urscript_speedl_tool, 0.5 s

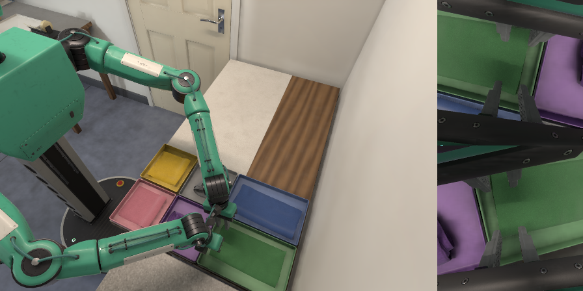R -17 939 284, 26 96 7, 88 -21 -42, 26. L 16 939 357, 12 96 -24, -89 21 41, 26. Base. Camera 1013, 0 79 61, 100 0 0

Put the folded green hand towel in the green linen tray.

speedl(in_tool([0.008, -0.008, -0.072, -0.03, 0.00, -0.01]), a=5) # right
rq_move(195) # right
speedl(in_tool([0.003, 0.010, -0.071, 0.03, 0.00, 0.00]), a=5) # left
rq_move(194) # left
set_base([0.000, 0.000, 0.000])
